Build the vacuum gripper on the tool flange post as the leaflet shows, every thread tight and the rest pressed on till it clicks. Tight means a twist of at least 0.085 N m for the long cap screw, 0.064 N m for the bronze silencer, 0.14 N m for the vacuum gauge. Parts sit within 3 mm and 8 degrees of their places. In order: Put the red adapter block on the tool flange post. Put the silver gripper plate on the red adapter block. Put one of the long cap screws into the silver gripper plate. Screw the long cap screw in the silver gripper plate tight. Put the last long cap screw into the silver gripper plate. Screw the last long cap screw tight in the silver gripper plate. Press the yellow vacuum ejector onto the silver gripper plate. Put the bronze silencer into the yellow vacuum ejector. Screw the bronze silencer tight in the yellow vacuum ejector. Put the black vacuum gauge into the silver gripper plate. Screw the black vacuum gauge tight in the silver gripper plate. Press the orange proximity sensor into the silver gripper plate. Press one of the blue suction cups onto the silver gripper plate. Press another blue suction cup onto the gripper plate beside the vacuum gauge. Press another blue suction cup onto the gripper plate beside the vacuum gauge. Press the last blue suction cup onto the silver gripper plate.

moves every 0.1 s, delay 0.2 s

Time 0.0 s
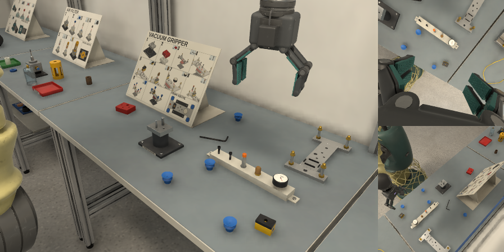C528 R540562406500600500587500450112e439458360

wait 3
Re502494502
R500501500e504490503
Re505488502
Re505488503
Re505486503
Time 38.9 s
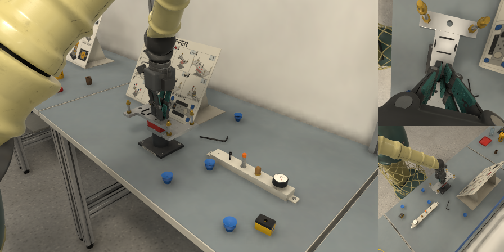C528 R477611477495600507585501553009e503466394

R508500499499554499500e450482521
R507500497499554499500e450485520
R506500495499554499500e450488520
R505500494499554499500e451491520
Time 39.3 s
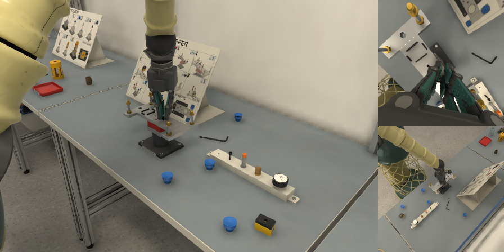C528 R481611478501600507596501473009e483457402

R504500492499554499500e452494520
R502500491499554499500e454497519
R501500491498553499500e456500518
R499500491498553500500
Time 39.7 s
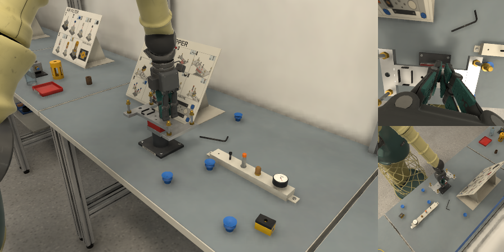C528 R484611475505600504544502410009e463453410

R498500491499553500500
R496500492499551499500
R495500494499548500500e472505512
R494500495499546500500e489503506
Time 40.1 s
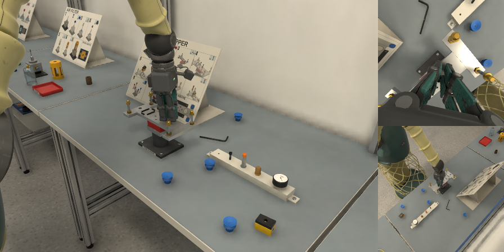C528 R484611472506600498463501407009e445453416

R494500496499545500500e501500501
R494500497500538500500e504500499
R495500498500527501500e504500498
R497500499500516501500e504500499
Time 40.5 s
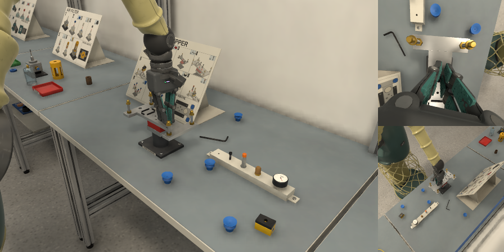C528 R482611469504600494410501456009e438454420

hold
hold
hold
R499500500500500500515
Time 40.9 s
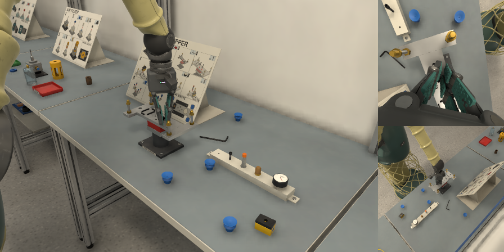C528 R480611469501600493402500482009e439454419

R500500499500499500508
R501500500500492500500
R502500501500482500500
R504499502499467500500e521497491
